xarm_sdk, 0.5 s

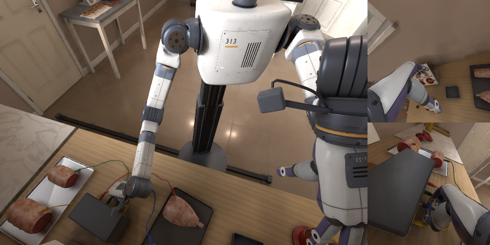R 471 -509 35, 23 -14 -96, -55 -84 -1, 1, tips 18 34 107, 19 55 109, 7 44 66, -10 42 59, -21 41 53. L 623 -50 541, 0 0 -100, -100 0 0, 96, tips 15 12 123, 21 -106 124, 4 -106 125, -13 -107 122, -28 -104 102. Base. Camera 669 -250 848, -61 6 -79, 8 100 1
right.set_servo_cartesian([470.8, -508.9, 34.6, -179.2, -15.7, -33.6])
right.set_gripper_position(7)
right.move_thumb(17.6, 33.5, 106.7)
right.move_index(18.6, 54.7, 108.9)
right.move_middle(6.7, 44.0, 65.7)
right.move_ring(-9.8, 41.7, 58.8)
right.move_little(-21.2, 40.6, 53.0)
left.set_servo_cartesian([622.7, -50.4, 540.5, -180.0, 0.0, -90.0])
left.set_gripper_position(850)
left.move_thumb(15.0, 12.0, 123.1)
left.move_index(21.1, -105.6, 124.2)
left.move_middle(4.0, -106.2, 125.3)
left.move_ring(-12.6, -106.9, 121.5)
left.move_little(-28.2, -104.4, 102.2)
base.move(0.0, 0.0, 0.0)

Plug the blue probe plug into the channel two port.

right.set_servo_cartesian([475.6, -511.5, 34.6, -179.2, -15.8, -33.5])
right.set_gripper_position(0)
right.move_thumb(17.6, 36.0, 104.8)
right.move_index(19.6, 47.4, 104.9)
right.move_middle(6.6, 44.5, 65.5)
right.move_ring(-9.8, 41.7, 58.5)
right.move_little(-21.2, 41.5, 52.6)
left.set_servo_cartesian([622.9, -50.6, 540.3, -180.0, 0.0, -90.0])
